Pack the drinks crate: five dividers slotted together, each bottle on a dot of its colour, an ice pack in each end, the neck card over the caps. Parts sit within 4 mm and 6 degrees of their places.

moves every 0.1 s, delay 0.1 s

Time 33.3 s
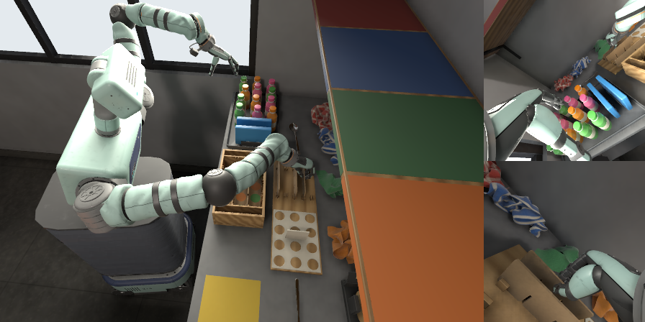C551 R562701397518598498598482489000t513531605i518543606m503544606e488639342 L484649482501600500400501492081t513510603i518411604m503410605e391607507

hold
Ri498480489m501491495
R499496499t503526486e497500505 Le504495503
R499494499m499490495
R498490499
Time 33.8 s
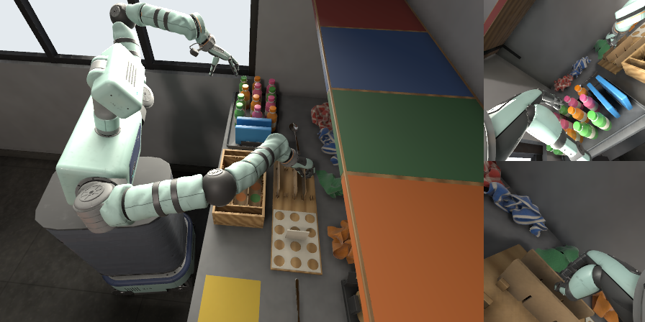C551 R562700397518598498598482489000t513534603i517543605m506544605e487638343 L485648482501600500400501492081t513510603i518411604m503410605e391605508

R498487499
R499478499
R499472499
R497468499500498500500
R494466498500495500500
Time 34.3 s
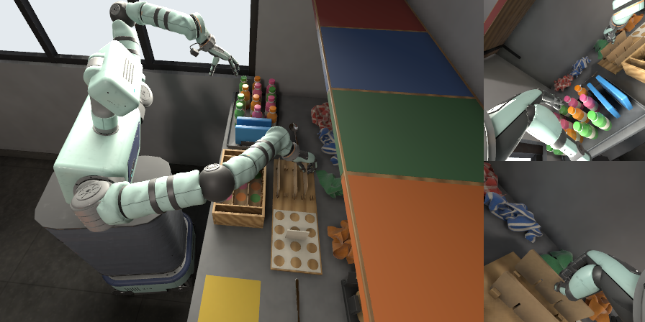C551 R562692397518598498598482489000t513534603i517543605m504544605e486633342 L485649482501600500400501492081t513510603i518411604m503410605e391605508

R490470498500492500500
R486476499500487500500
R482483500499484500500
R479491499499483501500
R477496499500482501500
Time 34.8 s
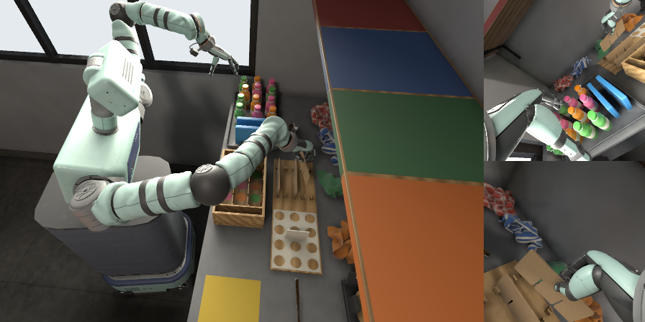C551 R555678397518598501598482512000t513534603i517543605m504544605e484623330 L484649482501600500400501492081t513510603i518411604m503410605e391605508

R476499500500482501500
R475499500500482501500
R475499500500483501500
R476500500500483502500
R477500501500482502500
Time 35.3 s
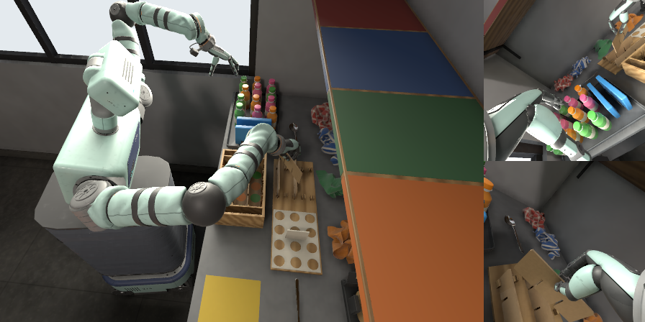C551 R542678398516599506588483544000t513534603i517543605m504544605e482622318 L484649482501600500400501492081t513510603i518411604m503410605e391605508

R477500501500482501500
R475500501500482501500
R475500501500482501500
R476500501500482501500
R476500501499482502500
